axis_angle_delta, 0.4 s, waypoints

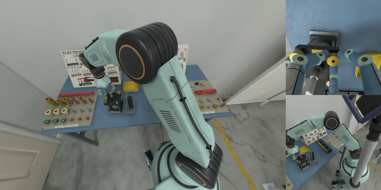R 492 237 1010, 0 0 -100, 61 -79 0, 19, tips 0 -17 146, 15 9 146, -15 10 147. Base. Head -24 54. Camera 39 180 1520, 53 -24 -81, -41 -91 0

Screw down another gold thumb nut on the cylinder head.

position: 0.0 0.1 0.0; rotation: -0.01 -0.01 -1.00 24.7; gripper: 0.4; thumb: 0.0 1.4 -0.7; index: -1.8 -1.1 -1.2; middle: 2.0 -1.4 -1.2
base: 0.0 0.0 0.0
